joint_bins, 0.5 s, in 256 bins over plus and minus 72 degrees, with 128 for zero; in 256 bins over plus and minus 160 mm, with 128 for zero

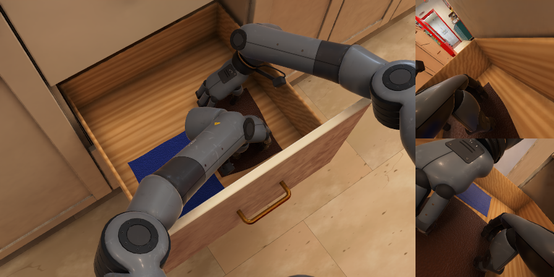R joints 67 40 -86 47 136 -54 -84, 649 -202 453, 0 1 -100, 16 99 1, 44, tips 17 16 124, 26 77 125, 6 77 124, -15 77 121. L joints 82 8 -99 62 124 -33 -51, 512 -184 462, 0 0 -100, 15 99 0, 43, tips 17 -17 124, 26 -77 125, 6 -77 125, -15 -77 121. Torso joints 344. Camera 222 138 1464, 34 -23 -91, -56 -83 1

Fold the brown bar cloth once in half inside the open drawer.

127 126 129 125 128 127 127 116 128 128 128 128 127 128 128 128 128 128 128 128 125 125 130 123 127 126 125 115 128 128 128 128 128 128 128 128 128 128 128 128 128
